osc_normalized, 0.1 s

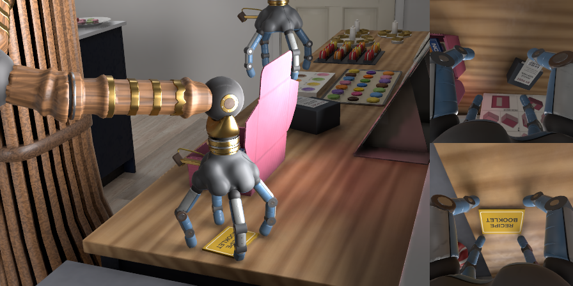R 618 -327 820, 0 0 -100, 80 60 0, 130, tips 0 -75 178, 74 0 179, 0 74 178, -75 0 179. L 522 324 1006, 0 0 -100, -71 71 0, 152, tips 0 86 179, 87 0 178, 0 -86 179, -86 0 179. Base. Camera 1049 -1338 1411, -38 86 -34, 92 39 -5

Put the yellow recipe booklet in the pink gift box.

[0.000, 0.000, 0.000, 0.000, 0.000, 0.000, -0.22, 0.000, 0.000, 0.000, 0.000, 0.000, 0.000, 0.000, 0.000, 0.000, 0.000, 0.000, 0.000, 0.000, 0.000, 0.000, 0.000, 0.000, 0.000, -0.56, 0.000, 0.000, 0.000, 0.000, 0.000, 0.000, 0.000, 0.000, 0.000, 0.000, 0.000, 0.000, 0.000, 0.000, 0.000]
